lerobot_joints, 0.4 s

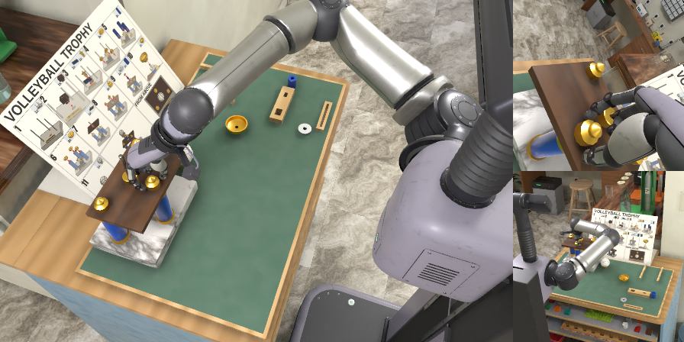R joints 110 31 72 99 -104 -55 54, 547 19 180, 0 0 -100, 93 37 0, 13, tips 0 21 105, 24 57 105, 6 36 59, -8 35 53. Torso joints 749. Base. Camera 207 372 866, 19 -53 -83, -94 -33 -1
{"j1.pos": 109.6, "j2.pos": 30.5, "j3.pos": 72.2, "j4.pos": 99.2, "j5.pos": -104.0, "j6.pos": -55.3, "j7.pos": 54.4, "grip.pos": 16, "thumb_x.pos": 0.0, "thumb_y.pos": 20.6, "thumb_z.pos": 104.7, "index_x.pos": 24.0, "index_y.pos": 56.8, "index_z.pos": 105.4, "middle_x.pos": 5.6, "middle_y.pos": 36.2, "middle_z.pos": 59.3, "ring_x.pos": -8.3, "ring_y.pos": 34.6, "ring_z.pos": 53.2, "t1.pos": 749.2, "forward.pos": 0.0, "left.pos": 0.0, "turn_left.pos": 0.0}

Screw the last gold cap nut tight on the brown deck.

{"j1.pos": 109.7, "j2.pos": 30.6, "j3.pos": 72.2, "j4.pos": 99.3, "j5.pos": -104.1, "j6.pos": -55.3, "j7.pos": 54.4, "grip.pos": 0, "thumb_x.pos": 8.1, "thumb_y.pos": 36.2, "thumb_z.pos": 104.2, "index_x.pos": 20.5, "index_y.pos": 40.3, "index_z.pos": 102.5, "middle_x.pos": 5.6, "middle_y.pos": 36.2, "middle_z.pos": 59.0, "ring_x.pos": -8.3, "ring_y.pos": 34.6, "ring_z.pos": 53.3, "t1.pos": 749.2, "forward.pos": 0.1, "left.pos": 0.0, "turn_left.pos": 0.0}
